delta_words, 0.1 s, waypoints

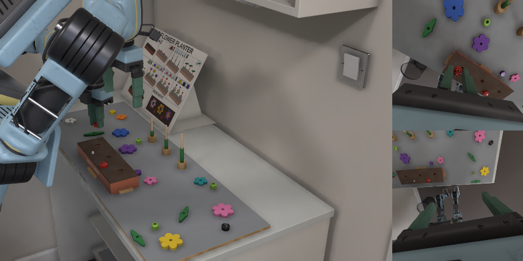R -165 448 1103, 0 100 0, 65 0 -76, 110. L -296 670 1418, 0 100 0, 79 0 -62, 21. Base. Camera 784, 1 44 90, 100 -1 0

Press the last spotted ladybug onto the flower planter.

R right 0 L left 1 down 1 near 60 ccw 4 close 21 B500500500
